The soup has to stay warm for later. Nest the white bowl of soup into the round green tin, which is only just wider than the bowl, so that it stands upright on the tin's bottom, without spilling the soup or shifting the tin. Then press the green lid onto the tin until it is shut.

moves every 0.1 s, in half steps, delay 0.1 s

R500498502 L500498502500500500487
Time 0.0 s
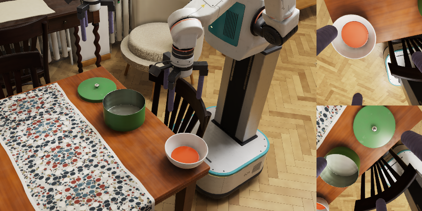C539 R444663556500600500442500581116e512585628 L522674472500600500442500581116e595578531

L505502503499506504500
L511510502495518512475
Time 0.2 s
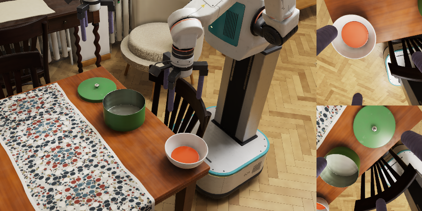C539 R444663556500600500442500581116e512585628 L522674472499600500443499582107e596577531

R503498503 L523522501494524516500
L539534501494526516487
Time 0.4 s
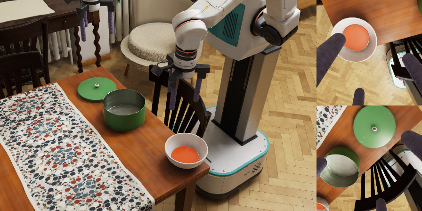C539 R444663556500600500442500581116e512585628 L524677472493600498451499587091e601576530

L551550500494526516500
L562562500494524516487
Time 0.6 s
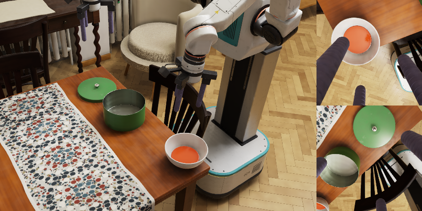C539 R444663557500600500442500581116e512585628 L530682472487599496460498592078e609575528

L568568500494524516500
L568568502494526516487
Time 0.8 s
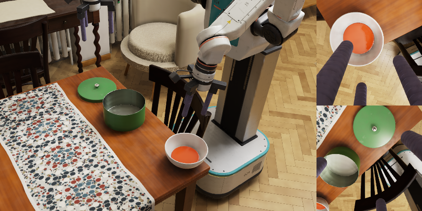C539 R444663556500600500442500581116e512585628 L537690471481598496469498595066e617575524

L563562504494526516500
L554552501494526516487
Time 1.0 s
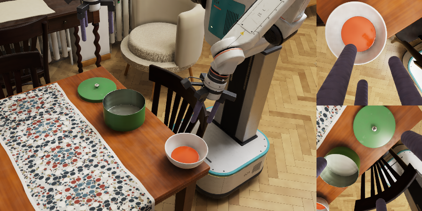C539 R444663556500600500442500581116e512585628 L544698472474596496479499598053e626577520

L540538503495520514500
L526524504496514509500
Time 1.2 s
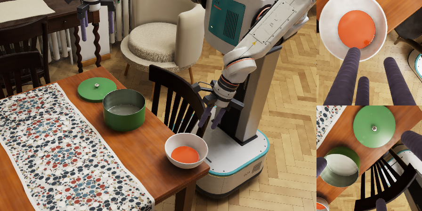C539 R444662556500600500442500581116e512585628 L549702471468595497487499599040e634580516

L511510504497508505500
L503502503
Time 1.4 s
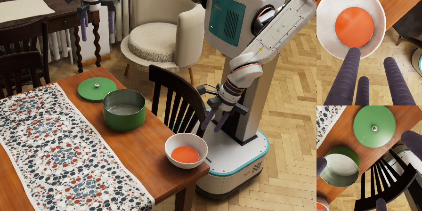C539 R444663556500600500442500581116e512585627 L550704472466594497491500600040e637582514

hold
hold
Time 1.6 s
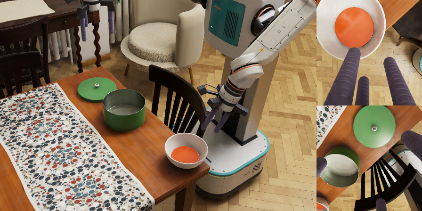C539 R444663556500600500442500581116e512585628 L550704472466594497491500600040e637582514

hold
hold
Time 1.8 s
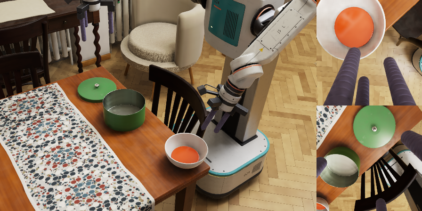C539 R444663556500600500442500581116e512585627 L550704472466594497491500600040e637582514

hold
L501494504
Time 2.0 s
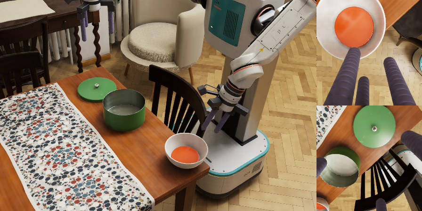C539 R444663556500600500442500581116e512585627 L550704472466594497491500600040e637582514

L501494506
hold
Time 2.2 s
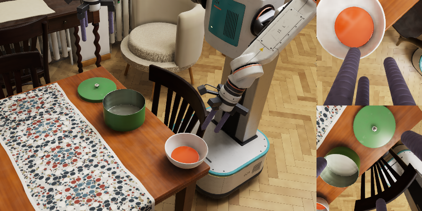C539 R444663556500600500442500581116e512585627 L550704472466594497491500600040e637581515

hold
L500500502
L498508500
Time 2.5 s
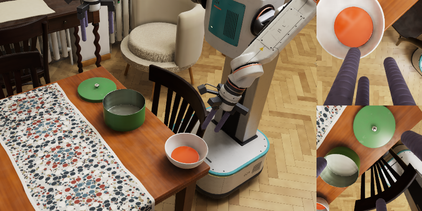C539 R444663556500600500442500581116e512585627 L550704472466594497491500600040e637581515

L494518501
L486536501498502500500
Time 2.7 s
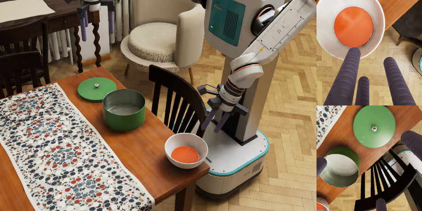C539 R444663556500600500442500581116e512585627 L550705472466594497491500600040e635582514

L479554499
L477562499
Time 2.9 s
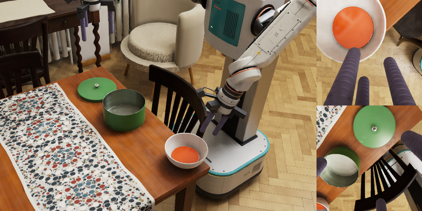C539 R444663556500600500442500581116e512585627 L548710472466594496492501600040e631584510

L477560499
L484542500
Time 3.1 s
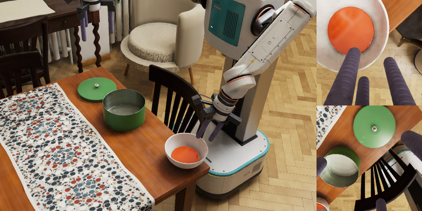C539 R444663556500600500442500581116e512585627 L545718471466594497492501600040e626587507

L492524502498500500484
L497508505
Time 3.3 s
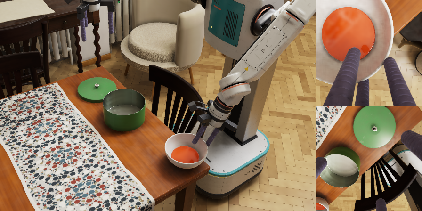C539 R444663556500600500442500581116e512585627 L544722471466594496492501600040e623589505

L503502505500500500473
L505500505
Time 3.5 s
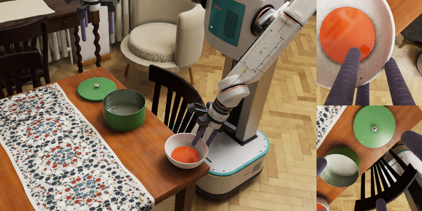C539 R444663556500600500442500581116e512585628 L543723471466594496492501600021e623589505

L503500505500500502487
hold
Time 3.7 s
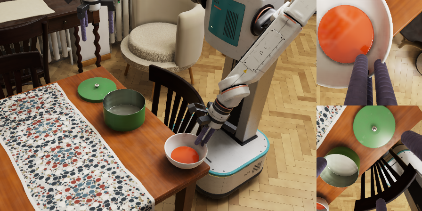C539 R444663556500600500442500581116e512585628 L544723472466594496492501600012e624589505

L503498503
hold
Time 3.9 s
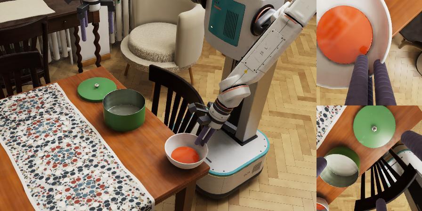C539 R444663556500600500442500581116e512585628 L544723472466594496492501600011e624589505

hold
L501490504
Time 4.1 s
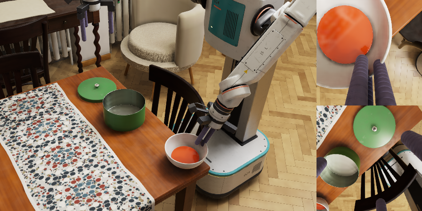C539 R444663556500600500442500581116e512585628 L544723472465594497492501600011e624589505

L501478504
L500462502
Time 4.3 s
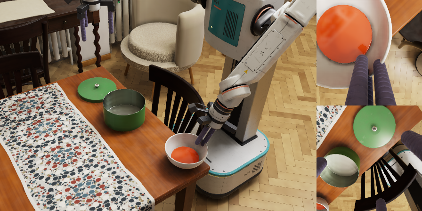C539 R444663556500600500442500581116e512585628 L544723472466594497492500600011e624588506

L500450500
L500452502
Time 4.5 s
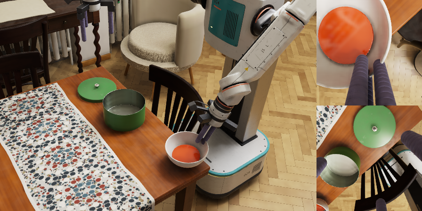C539 R444663556500600500442500581116e512585628 L544718472466594497492500600011e627586508

L500466502
L500484502
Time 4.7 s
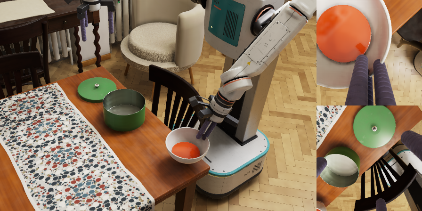C539 R444662556500600500442500581116e512585628 L544714472466594497492500600011e628585509

hold
L499494502
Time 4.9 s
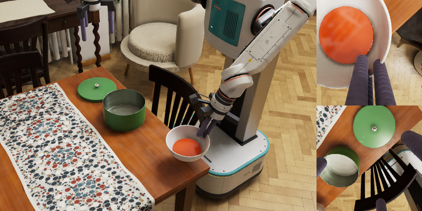C539 R444663556500600500442500581116e512585628 L544713472466594497492500600011e628585509

L499494502497500503500
hold
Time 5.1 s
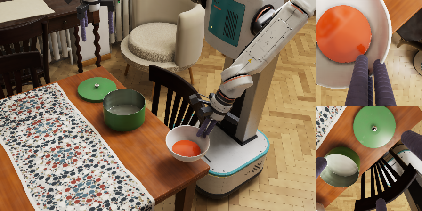C539 R444663556500600500442500581116e512585628 L544713472466594497492500600011e628585509

hold
L496490507
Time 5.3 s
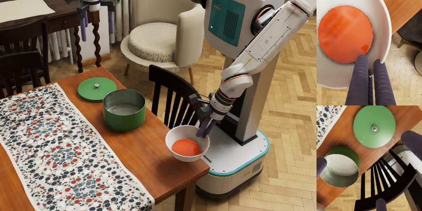C539 R444663556500600500442500581116e512585628 L544713472466594496492501600011e628585510

L489484513
L477476526
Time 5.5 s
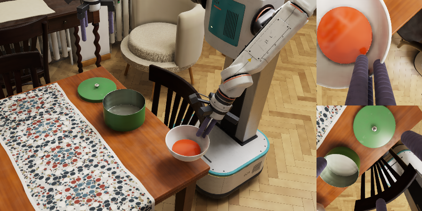C539 R444663556500600500442500581116e512585628 L544713473466594496492501600011e627584511

L468468537
L456458548
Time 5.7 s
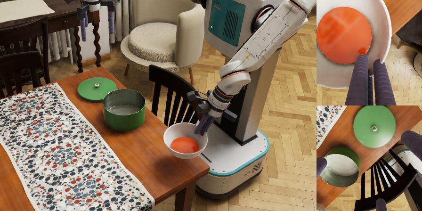C539 R444663556500600500442500581116e512585628 L541710476466594496492501600011e625582513

L444452559500500502500
L438452566
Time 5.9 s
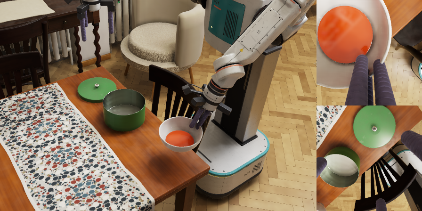C539 R444663556500600500442500581116e512585628 L535706481466594496492501600011e621579518

L434456569
L431464572
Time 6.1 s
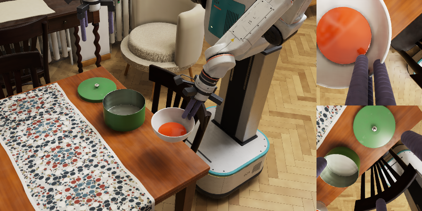C539 R444663556500600500442500581116e512585628 L528702488466594497492501600011e617576523

L429472573500500502500
L427480575
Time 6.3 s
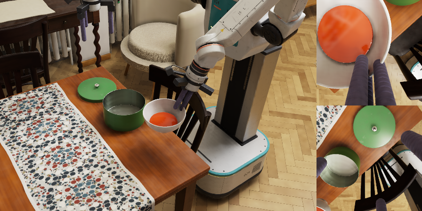C539 R444663556500600500442500581116e512585627 L520698496467594497492500600011e611575527

L427488575
L427492575
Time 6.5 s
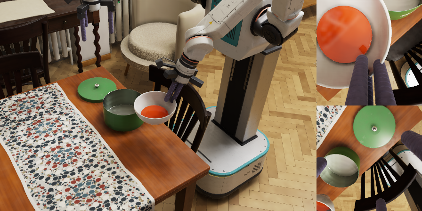C539 R444663556500600500442500581116e512585627 L512697504467594497491500600011e604574532

L429496575
L431496572
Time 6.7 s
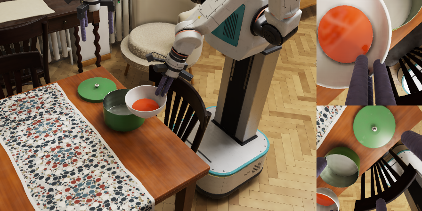C539 R444663556500600500442500581116e512585628 L504697512467594497491500600011e597574537

L434496569500500502500
L446496556
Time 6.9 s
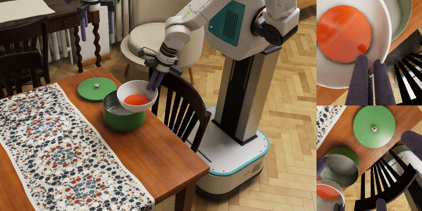C539 R444663556500600500442500581116e512585628 L496697520467594497491500600011e591575541

L457496545
L472496529
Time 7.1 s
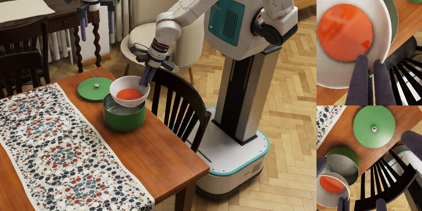C539 R444663557500600500442500581116e512585628 L490698525468595498491499600011e587576544

L484494518
hold
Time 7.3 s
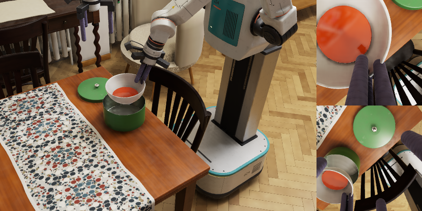C539 R444663557500600500442500581116e512585628 L487698528467594498491499600011e585577546

L500494502
hold
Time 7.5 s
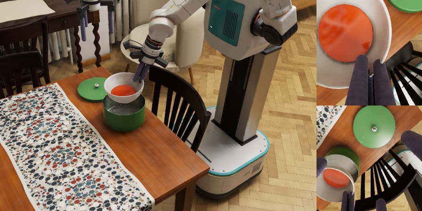C539 R444663557500600500442500581116e512585628 L487697529467594498491499600011e585577546

hold
L502496500
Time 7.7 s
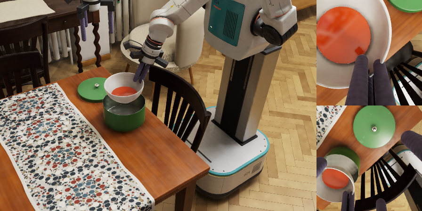C539 R444663557500600500442500581116e512585628 L487697529467594498491499600011e585577546

hold
L501496498
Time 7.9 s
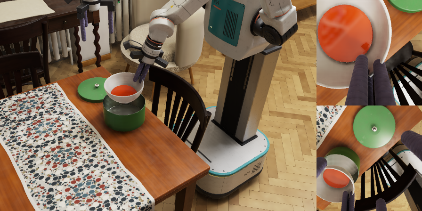C539 R444663557500600500442500581116e512585628 L487698529467594498491499600011e585577546

hold
hold
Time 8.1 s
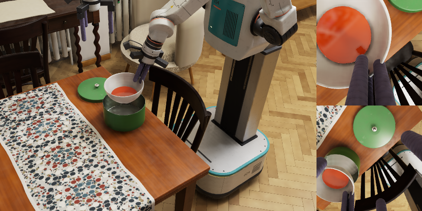C539 R444663557500600500442500581116e512585628 L487698528467594498491499600011e585577546

hold
L502500501500500498500
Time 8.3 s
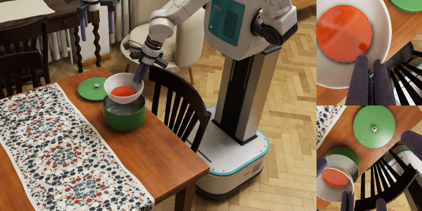C539 R444663557500600500442500581116e512585628 L487698528467594498491499600011e585577546

L502506501501500494500
L503516503504500491500
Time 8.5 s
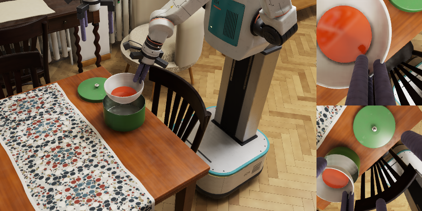C539 R444663557500600500442500581116e512585628 L487698528469595498491499600011e583578545

L503522503508500490500
L501528504510500489500
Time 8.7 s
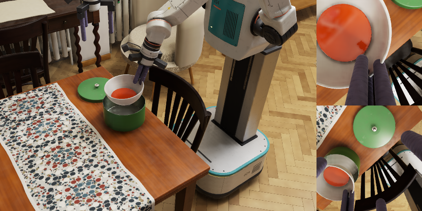C539 R444663557500600500442500581116e512585628 L487701529473596501491497600011e581580543

L500528502509500487500
L500528500509500487500
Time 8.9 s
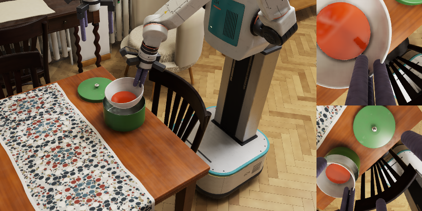C539 R444663556500600500442500581116e512585628 L487705529478598505491493599011e578583540

L498524499508500490500
L498520499508500490500
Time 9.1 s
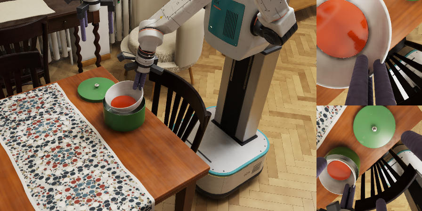C539 R444663556500600500442500581116e512585628 L487708529484598509490489599011e575587537

L498518499506500492500
L498516499
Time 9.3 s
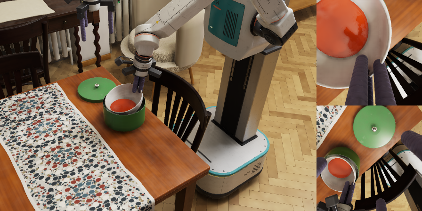C539 R444663557500600500442500581116e512585628 L486711529489599512490486599011e572590535

L500512500
L502508501
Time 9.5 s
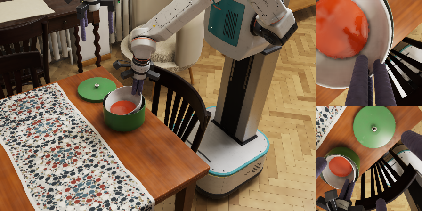C539 R444663556500600500442500581116e512585628 L486713528489599513490486598011e571591534

L502506501500500500500
L502504500
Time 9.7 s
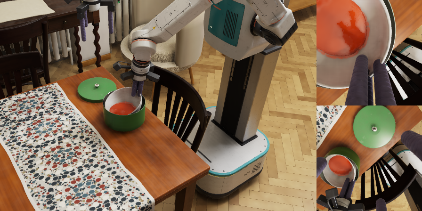C539 R444663557500600500442500581116e512585628 L486714528489599513490486598011e570592534

L500504500500500500514
L500504500498500500503
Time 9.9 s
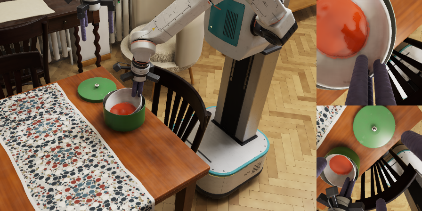C539 R444663557500600500442500581116e512585628 L486715528490599514490485598011e570592533

L498502499498500500509
hold
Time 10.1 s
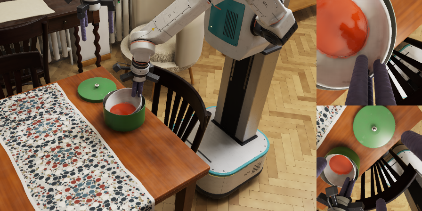C539 R444663557500600500442500581116e512585628 L486715528490599514490485598015e570592534

L500500500
L505498503
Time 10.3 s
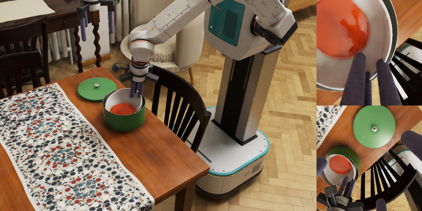C539 R444663557500600500442500581116e512585628 L485715528490599514490485598020e570592534

L507494504
L508492506
